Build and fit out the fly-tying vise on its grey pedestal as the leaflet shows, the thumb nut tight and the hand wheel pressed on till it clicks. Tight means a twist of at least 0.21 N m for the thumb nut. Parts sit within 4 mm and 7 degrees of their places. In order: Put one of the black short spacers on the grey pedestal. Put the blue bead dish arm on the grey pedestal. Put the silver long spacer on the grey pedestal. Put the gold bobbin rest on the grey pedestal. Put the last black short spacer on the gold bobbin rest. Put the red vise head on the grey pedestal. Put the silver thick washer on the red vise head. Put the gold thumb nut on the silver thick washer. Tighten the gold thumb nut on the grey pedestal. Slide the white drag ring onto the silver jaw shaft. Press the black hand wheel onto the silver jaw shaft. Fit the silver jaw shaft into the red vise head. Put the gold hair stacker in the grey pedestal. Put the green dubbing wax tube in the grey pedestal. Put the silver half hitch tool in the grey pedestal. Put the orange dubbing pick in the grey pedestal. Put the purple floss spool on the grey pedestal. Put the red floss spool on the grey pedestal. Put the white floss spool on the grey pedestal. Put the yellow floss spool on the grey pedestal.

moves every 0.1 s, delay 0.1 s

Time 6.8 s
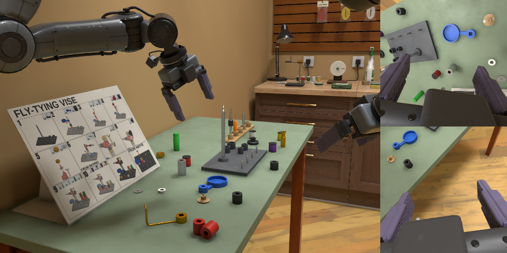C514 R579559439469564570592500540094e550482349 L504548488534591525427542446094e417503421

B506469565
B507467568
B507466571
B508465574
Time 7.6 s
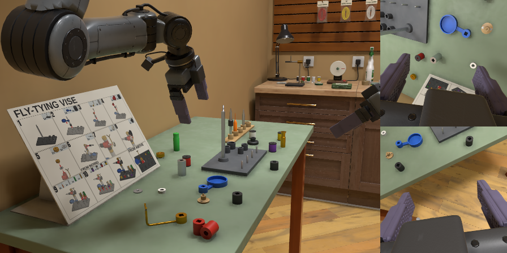C514 R593559470442564550566500575094e604482376 L503548483520591537457542420094e454503385

B509461583
B509460584
B509460583
B509461582
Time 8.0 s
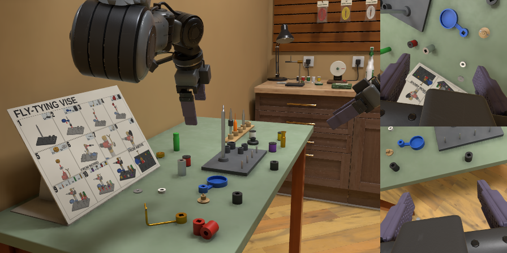C514 R594559491432564534545500589094e629482403 L504548480510591541479542412094e481503373

B509461582
B508462580
B508463578
B508464575
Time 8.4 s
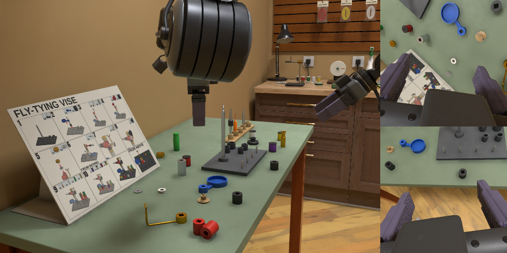C514 R590559510425564516521500598094e646482434 L506548477499591542502542409094e510503368

B507466572
B507467569
B507469566
B506471562
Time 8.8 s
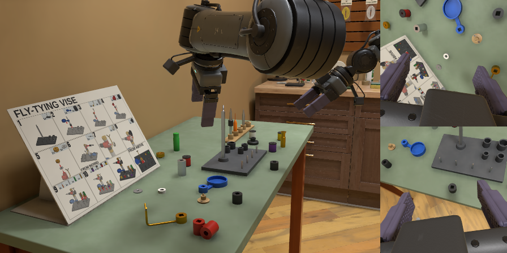C514 R582559526424565498498500600094e654482465 L508548475490591541522542412094e537503370

B505473557
B504475552
B504477547
B504480542
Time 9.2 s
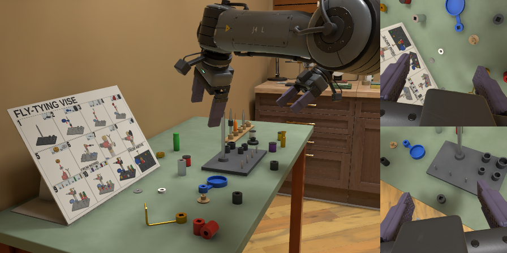C514 R574559538425565485480500598094e655482490 L509548474482591538538542418094e557503375

B503482536
B503485531
B502488525
B501491518
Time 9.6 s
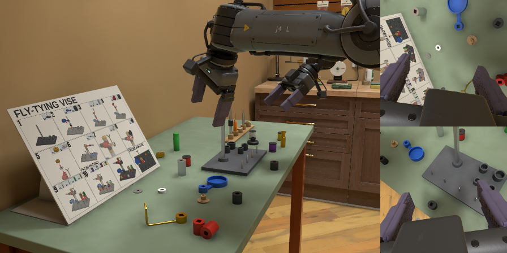C514 R567559544427565476469500595094e654482506 L511548474478591536547542422094e569503381

B501494512
B501497506
hold
hold
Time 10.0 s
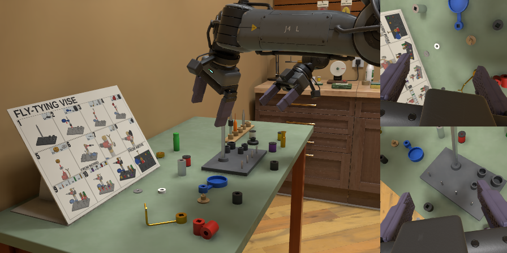C514 R564559546428565473465500594094e653482512 L511548474477591535550542424094e573503383

hold
hold
R500501500 L500501500
R500506500e500506500 L500506500e500506500
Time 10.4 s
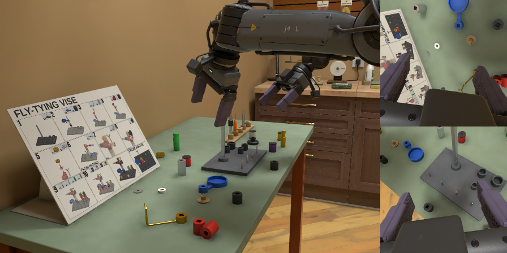C514 R564559546428564473465500594094e653482512 L511548474477591535550542424094e573503383

R500512500e500513500 L500512500e501513501
R500515500e500516500 L500515500e501517501
R500512500e500513500 L500513500e501514501
R500506500
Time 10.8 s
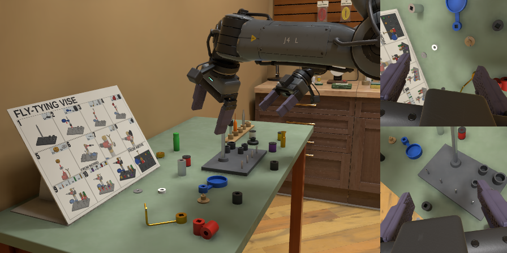C514 R564565546428564473465500594094e653486512 L511554474477591535550542424094e573507383

hold
hold
hold
hold
L501502501500503502460
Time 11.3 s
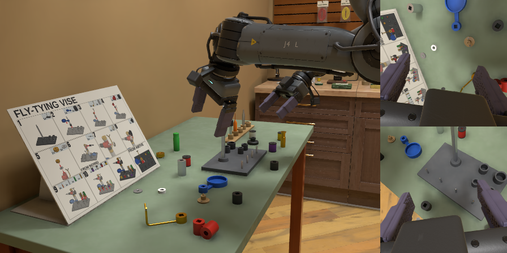C514 R564565546428564473465500594094e653488512 L511554474477591535550542424094e573509383

L502505500500506504460
L503509498499509507460
L505511498499512509500
L505511497499513509468
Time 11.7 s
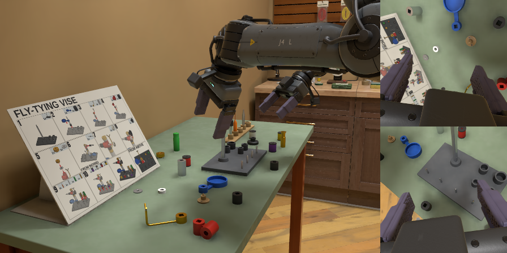C514 R564565546428564473465500594094e653488512 L512557474474589536541544420080e563505373

L506512498499513509500
L506513499499512509500
L505512498499512509500
L504512498499513510500
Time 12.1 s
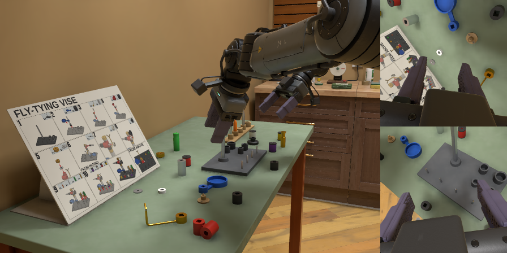C514 R564565546428564473465500594094e653488512 L514562473470586540518546413048e554499365

L505512498499513510500
L506512499499513509500
L506511499499513509500
L505511498499513509500
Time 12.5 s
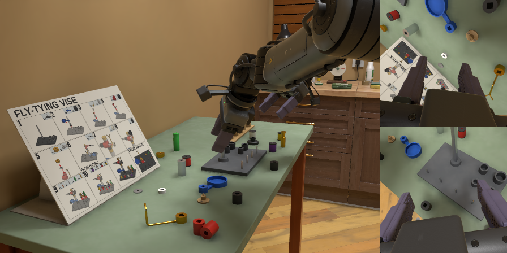C514 R564565546428565473465500594094e653488512 L516567472466583545494546411048e552497363

L506510498499513509500
L505511498499512509500
L505511499499512509500
L506511499499513509500
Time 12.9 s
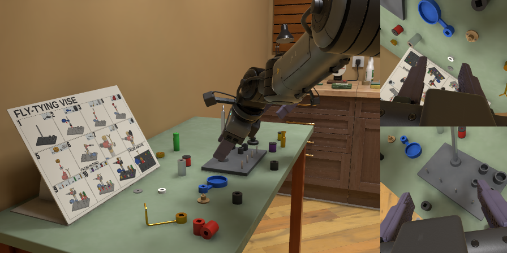C514 R564565546428564473465500594094e653488512 L518572471464578550470541414048e551496362

L506511499499513510500
L507512499499513509500
L508513499499513509500
L506513498499513509500
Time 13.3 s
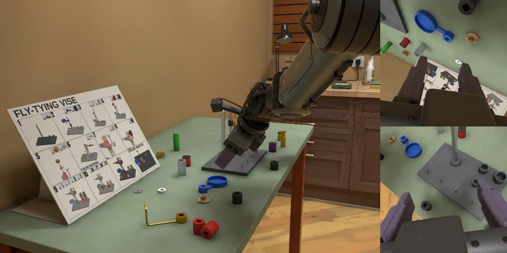C514 R564565546428565473465500594094e653488512 L521577471464574556448534422048e550495361

L506512499499513509500
L506511499499512509500
L507511498499512509500
L507511498499513509500
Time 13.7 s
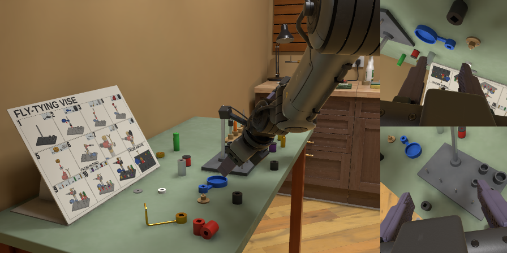C514 R564565546428564473465500594094e653488512 L524583471465570562429524433048e549496362

L506511499499513509500
L506511499499513509500
L507511499499513509500
L506510499499511508500
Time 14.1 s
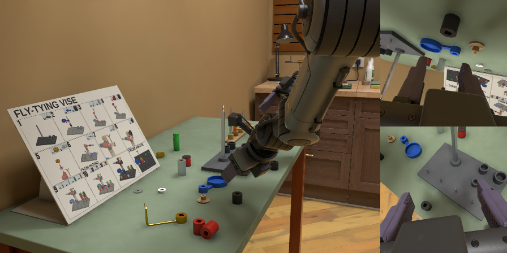C514 R564565546428564473465500594094e653488512 L527588470468567567415511449048e547496362

L504508499499509507500
L504506499499507505500
L503504499499505503500
hold
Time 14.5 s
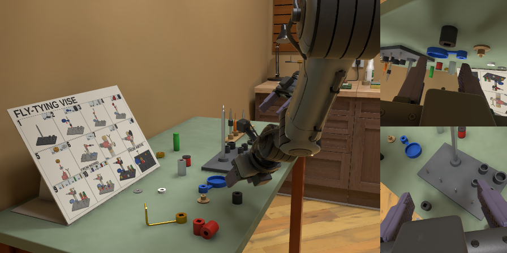C514 R564565546428564473465500594094e653488512 L529591470471564571408501461048e546497363

hold
L500500500
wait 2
L499504501
L498509502
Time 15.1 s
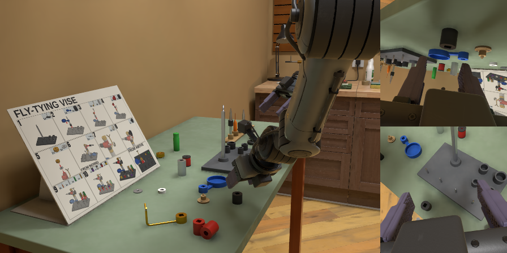C514 R564565546428564473465500594094e653488512 L529592470472565571407500463048e546497364

L498513504
L498516505
L497517505
L496516505501500501500
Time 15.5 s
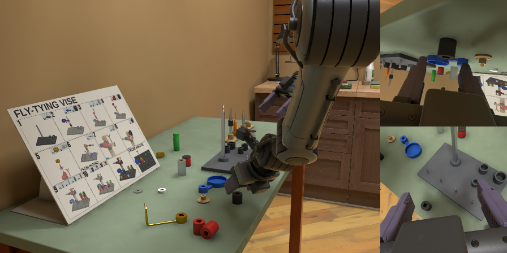C514 R564565546428565473465500594094e653488512 L529597471472564571407500463048e546500367

L497513503
L499508502
L500504501
hold
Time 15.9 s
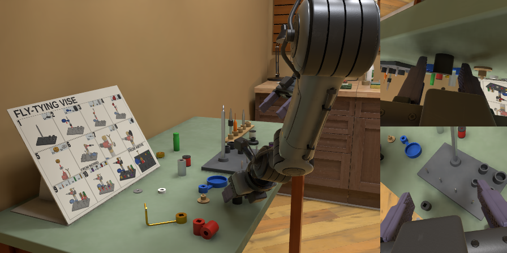C514 R564565546428565473465500594094e653488512 L527603473471564572407499463048e547503371

hold
hold
L500499500500501500460
L500500500500501500460
L500500500500500500460
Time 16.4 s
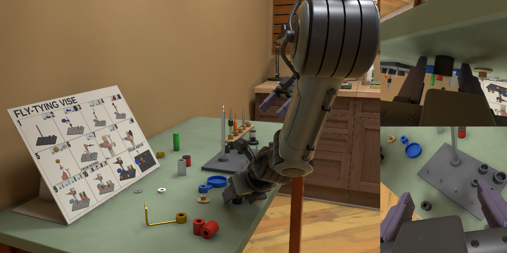C514 R564565546428564473465500594094e653488512 L527603473472564572407499464048e547503372

hold
L500500500500500500460
hold
hold
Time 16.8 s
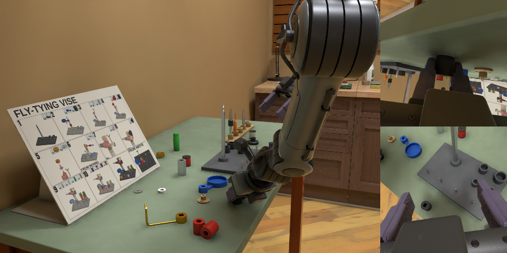C514 R564565546428564473465500594094e653488512 L527603473472564572407499464024e547503372

hold
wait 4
L500492500
L500483499
L500473499
